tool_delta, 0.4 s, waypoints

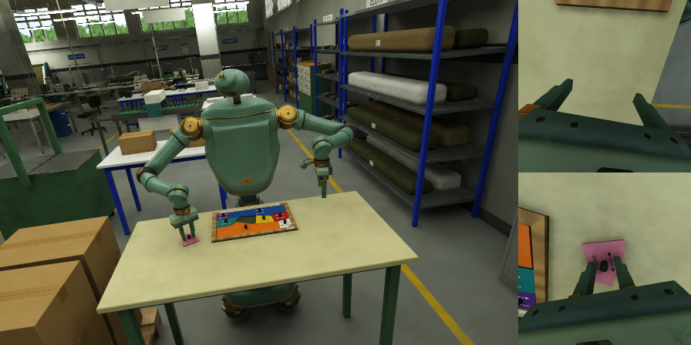R -383 747 1111, 1 100 0, -80 1 -60, 34. L 231 643 1248, 0 100 0, 6 0 100, 110. Base. Camera 768, -4 39 92, 100 9 0

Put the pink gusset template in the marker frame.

R500500501500500500500 L493502500500499498500 B500500500
